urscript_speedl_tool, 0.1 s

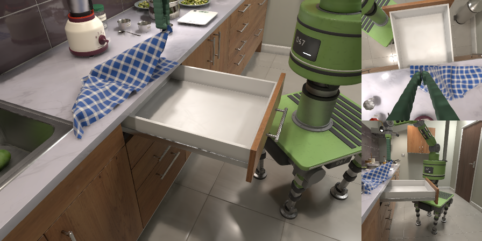R -79 347 1039, -1 100 0, -43 -1 -90, 2. Camera 1440, -2 61 79, 100 4 0

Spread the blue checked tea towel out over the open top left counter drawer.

speedl(in_tool([0.186, -0.029, 0.125, 0.00, 0.00, 0.00]), a=5)
rq_move(246)
